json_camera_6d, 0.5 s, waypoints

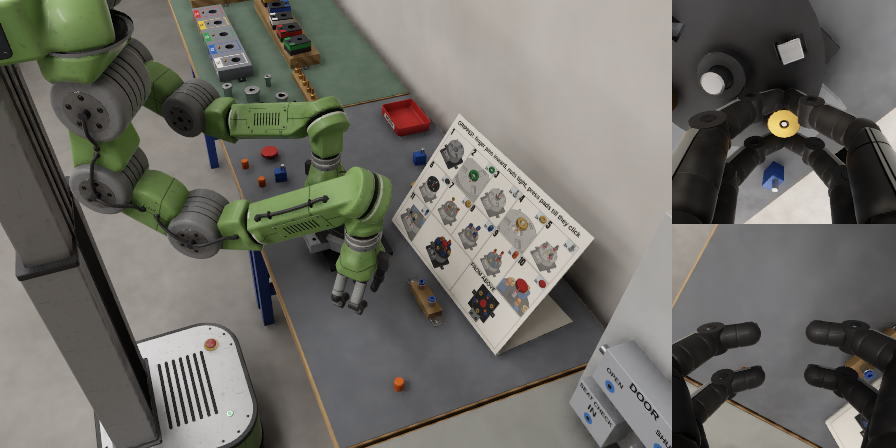R 45 134 1135, 0 72 70, 48 -61 63, 29, tips 18 -23 130, 18 23 131, -18 23 131, -18 -23 130. L -19 -17 1325, 1 72 70, -51 60 -61, 0, tips 19 5 146, 18 -5 146, -18 -5 146, -18 6 146. Base. Camera 1012, -1 -72 -70
{"right": {"position": [0.045, 0.134, 1.135], "rotation": [-0.876, -0.334, 0.347, 0.482, -0.614, 0.626], "gripper": 0.029, "thumb": [0.018, -0.023, 0.130], "index": [0.018, 0.023, 0.131], "middle": [-0.018, 0.023, 0.131], "ring": [-0.018, -0.023, 0.130]}, "left": {"position": [-0.019, -0.017, 1.325], "rotation": [0.859, 0.354, -0.370, -0.512, 0.601, -0.614], "gripper": 0.000, "thumb": [0.019, 0.005, 0.146], "index": [0.018, -0.005, 0.146], "middle": [-0.018, -0.005, 0.146], "ring": [-0.018, 0.006, 0.146]}, "base": [0.000, 0.000, 0.000]}

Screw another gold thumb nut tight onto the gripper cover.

{"right": {"position": [0.045, 0.134, 1.135], "rotation": [-0.876, -0.334, 0.347, 0.482, -0.613, 0.626], "gripper": 0.029, "thumb": [0.018, -0.023, 0.131], "index": [0.018, 0.023, 0.131], "middle": [-0.018, 0.023, 0.130], "ring": [-0.018, -0.022, 0.131]}, "left": {"position": [-0.019, -0.018, 1.325], "rotation": [0.584, 0.565, -0.582, -0.812, 0.411, -0.415], "gripper": 0.000, "thumb": [0.018, -0.004, 0.141], "index": [0.018, 0.010, 0.139], "middle": [-0.018, 0.009, 0.139], "ring": [-0.018, -0.009, 0.139]}, "base": [0.000, 0.000, 0.000]}
